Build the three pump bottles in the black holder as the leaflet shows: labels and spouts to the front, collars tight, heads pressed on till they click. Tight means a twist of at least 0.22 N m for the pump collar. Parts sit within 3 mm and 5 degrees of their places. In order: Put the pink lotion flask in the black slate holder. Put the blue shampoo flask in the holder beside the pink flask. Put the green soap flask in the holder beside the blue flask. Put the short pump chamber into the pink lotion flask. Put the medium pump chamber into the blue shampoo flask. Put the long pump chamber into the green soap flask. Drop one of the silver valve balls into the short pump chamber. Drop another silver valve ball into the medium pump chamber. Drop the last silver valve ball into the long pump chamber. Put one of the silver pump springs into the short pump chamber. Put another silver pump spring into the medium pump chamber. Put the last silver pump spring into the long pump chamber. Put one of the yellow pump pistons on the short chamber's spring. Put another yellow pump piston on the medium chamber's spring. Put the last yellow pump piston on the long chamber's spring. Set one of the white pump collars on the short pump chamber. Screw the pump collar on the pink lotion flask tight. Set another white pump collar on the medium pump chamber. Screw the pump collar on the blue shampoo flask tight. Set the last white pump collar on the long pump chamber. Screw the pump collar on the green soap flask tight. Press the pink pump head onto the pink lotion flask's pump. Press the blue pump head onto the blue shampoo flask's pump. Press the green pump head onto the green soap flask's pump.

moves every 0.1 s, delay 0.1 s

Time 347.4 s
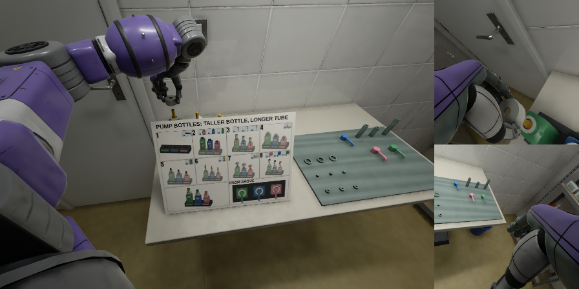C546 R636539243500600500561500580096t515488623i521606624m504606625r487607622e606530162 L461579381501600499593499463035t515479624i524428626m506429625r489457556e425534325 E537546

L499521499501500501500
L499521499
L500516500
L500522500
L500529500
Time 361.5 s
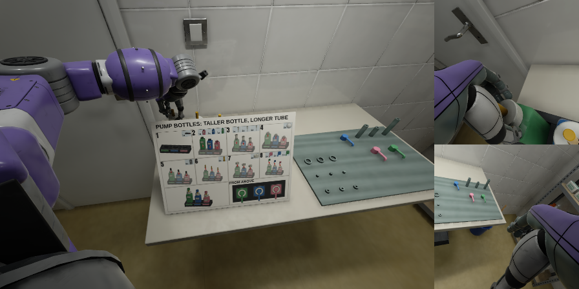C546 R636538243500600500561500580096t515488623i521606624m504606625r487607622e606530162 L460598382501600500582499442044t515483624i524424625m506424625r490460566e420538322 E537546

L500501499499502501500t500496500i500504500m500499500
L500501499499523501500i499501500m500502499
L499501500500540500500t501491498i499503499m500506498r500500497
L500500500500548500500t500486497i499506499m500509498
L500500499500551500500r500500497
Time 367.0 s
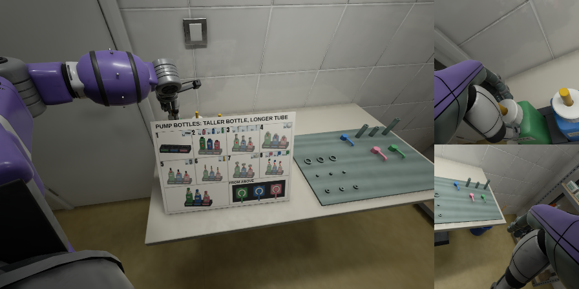C546 R636538242500600500560500580096t515488623i521606624m504606625r487607622e606530162 L460598382500600499542500409036t516478624i524428625m506426625r490460563e410536315 E537546

L499501500500551499500
L499501500500544499500r500499497
L499501501500540499500
L499501501500538499500
L499501501500537500500i500506499r500499497
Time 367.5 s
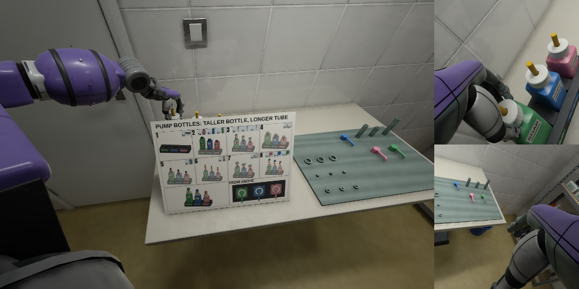C546 R636538242500600500561500580096t515488623i521606624m504606625r487607622e606530162 L460598381499600499456499410035t516479624i523429625m507427625r490459559e400532306 E537546

L499501501500536500500
L499501501500538499500
L500501501499540499500
L500501501499542500500e524507523
L501501501500547500500
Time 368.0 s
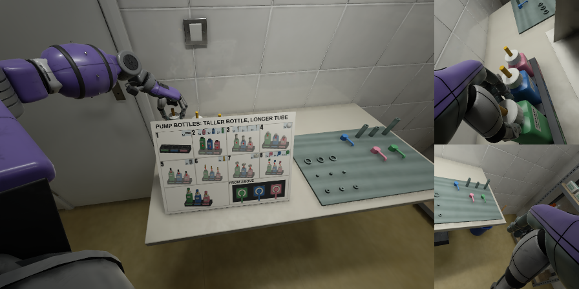C546 R636538242500600500560500580096t515488623i521606624m504606625r487607622e606530162 L460598381499600500405499468035t516479624i524429625m507427625r490458556e404534311 E537546

L501501502500547499500t499489498i499504499m500505499r500499500
L501501500499540499500t500498500i500501500m500501500r500499500
L502501500499525500500t500501500i500499500m500499500r500501500
L501501500500501501500t500501500i500498500m500499500r500501500
L501501500500479501500t499501500i500498500m500498500
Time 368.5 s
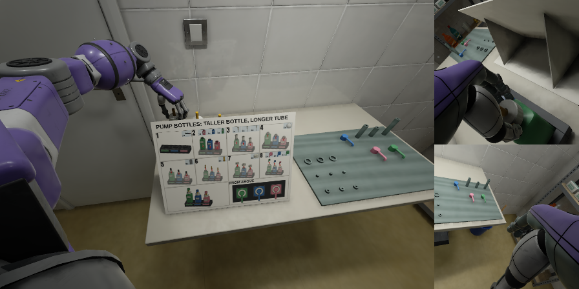C546 R636539243500600500561500580096t515488623i521606624m504606625r487607622e606530161 L460598382500600500405500531038t516480625i524428625m507427625r490457556e421539323 E537546

L499500500500462500500t499502500i500497500m500497500
L500500500500453499500t500504500i500496500m500496500
L500499500500453499500m500498500
L500500499500456499500t500502500i500497500r500501503
L501500499500461499500r500501505
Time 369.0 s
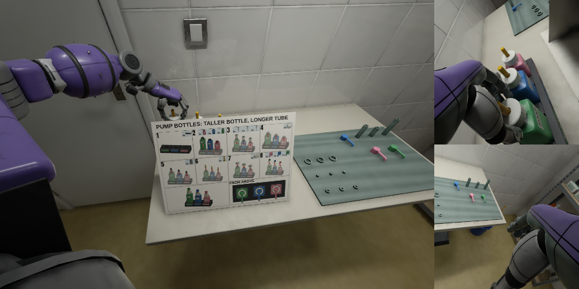C546 R636539243500600500561500580096t515488623i521606624m504606625r487607622e606530162 L460598382499600500409499459047t516484625i524423625m507422625r490458556e406535312 E537546

L501500500500462499500t499500500i499500500r500501507
L501499500500464500500r500501506
L500500500500464500500r500501504
L500500500501463500500r500500503
L500499501501462500500
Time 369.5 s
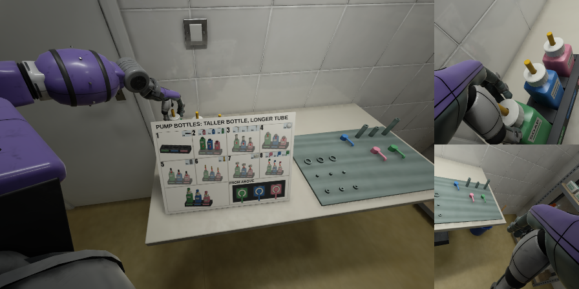C546 R636539243500600500561500580096t515488623i521606624m504606625r487607622e606530162 L460599381499600499457499410047t515485625i523423625m507422625r490460565e400532306 E537546

L500499501500457500500
L500500501500451500500
L501501501501449500500e526508525
L500501501500448501500
L500498502500449501500
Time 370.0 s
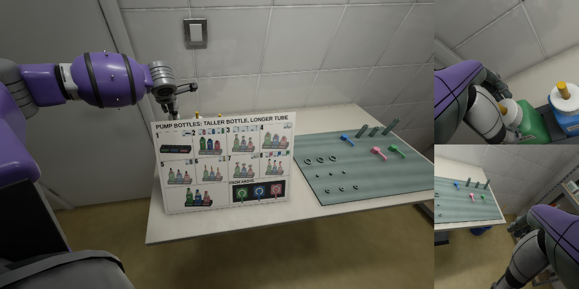C546 R636539243500600500561500580096t515488623i521606624m504606625r487607622e606530161 L460598382501600500542500409047t515485625i523423625m507422625r490460566e408535314 E537546

L500500500499450501500t500497500i500503500m500503500
L500501499499459501500t500494500i500505500m500505500
L501501499499472501500i500505500m500505500
L500500499499494501500t500495500i500505500m500505500
L500500499499517501500t500497499i500501499m500502499e488494494
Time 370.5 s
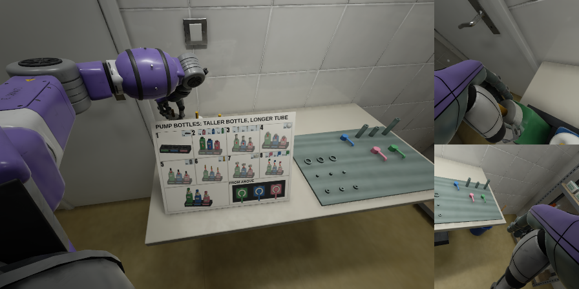C546 R636538243500600500561500580096t515488623i521606624m504606625r487607622e606530162 L460598382500600500591500458039t515480625i523427625m507426626r490460566e424540324 E537546

L499501499500536500500t501491498i500503499m499505498r500500498
L500501500500546499500t500485497i500505499m499507498r500500497
L500501499500550500500t500485497i499506499m500508498
L500500499500552500500t499485497i499507499m500509498r500500497
L499500500499552500500i499507499r500500497
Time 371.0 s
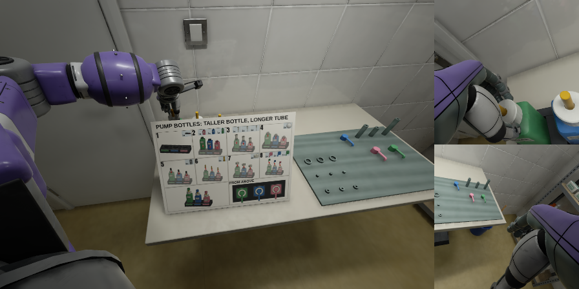C546 R636539243500600500560500580096t515488623i521606624m504606625r487607622e606530162 L461598382500600500537500407035t516478624i523429625m506427625r490460563e411536316 E537546

L499500500500551499500
L499501500500545499500r500499497
L498501500500540499500
L499501501500538499500
L498501502500536500500t498485497r500499497
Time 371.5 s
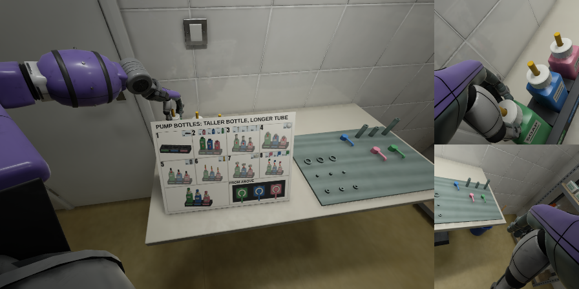C546 R636539243500600500561500580096t515488623i521606624m504606625r487607622e606530162 L461598381499600499460499408034t516478624i523430625m506428625r490459559e400532307 E537546

L499501502500536500500
L499501502500536499500
L499501501500539499500
L500501501500542499500
L500501501500546500500e529508526
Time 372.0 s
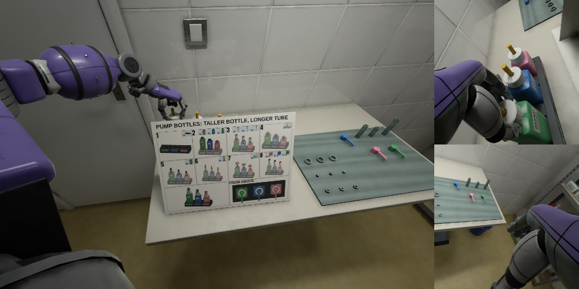C546 R636539243500600500561500580096t515488623i521606624m504606625r487607622e606530162 L460598382499600500407500462034t516478624i523430625m506428625r490458556e404534310 E537546

L500501501499549500500t498487497i500505499m500507498r500499500
L501501501499542500500t499495499i500502499m500503499
L502501500499532500500t501500500i500499500m500499500r500501500
L501501500500520500500t500501500i500498500r500501500
Lt500501500i500498500m500498500
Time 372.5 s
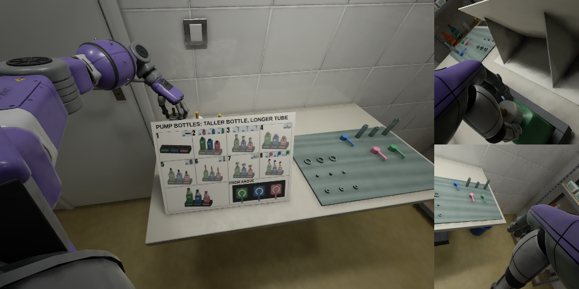C546 R636539243500600500561500580096t515488623i521606624m504606625r487607622e606530162 L460598382500600500406500534037t516480624i524429625m506427625r490458556e421539323 E537546

Lt499502500i500498500m500497500
Lt499504500i500495500m500495500
Lm500497500r500501505
Lr500502506
Li500498500r500501507
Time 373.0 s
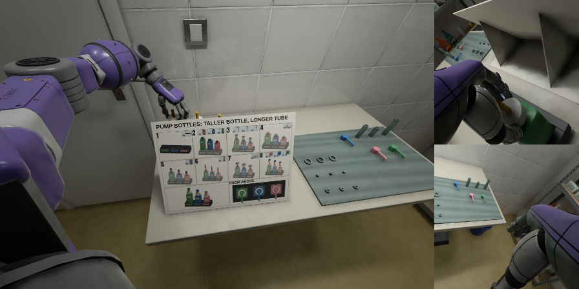C546 R636539243500600500561500580096t515488623i521606624m504606625r487607622e606530161 L460599382500600500407500536046t516484624i524424625m506422625r490459559e424539324 E537546

L500500500500497500500r500501505
L500500500500487500500
L499500500500474500500r500500502
L499500500500462500500
L500500500500454500500
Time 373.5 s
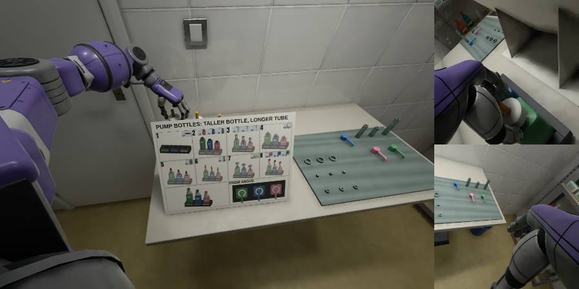C546 R636539243500600500560500580096t515488623i521606624m504606625r487607622e606530161 L460599382499600500401499517047t515485624i524422625m506422625r490460565e417538321 E537546

L500500499500454499500
L500499499501456499500
L500499500501460500500
L501500500501463499500
L501500500500465499500
